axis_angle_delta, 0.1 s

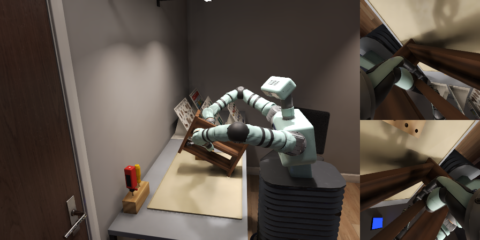R 512 -83 206, 21 96 -18, -67 1 -74, 0, tips -15 44 91, 16 28 98, 5 50 107. L 511 21 207, 19 -96 -18, 68 -1 74, 0, tips -15 -46 91, 16 -29 98, 6 -50 107. Base. Camera 362 1444 821, 20 -93 -31, -98 -20 -4

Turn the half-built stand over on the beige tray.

right position: 0.1 0.1 0.0; rotation: 0.41 -0.76 0.50 0.9; thumb: 3.4 3.2 -2.2; index: -0.2 -1.7 -1.5; middle: 0.0 -2.4 -1.4
left position: 0.2 0.0 0.0; rotation: -0.67 -0.60 -0.43 1.2; gripper: 0.0; thumb: 3.4 -3.2 -2.2; index: -0.1 1.5 -1.2; middle: -0.1 2.4 -1.4
base: 0.0 0.0 0.0
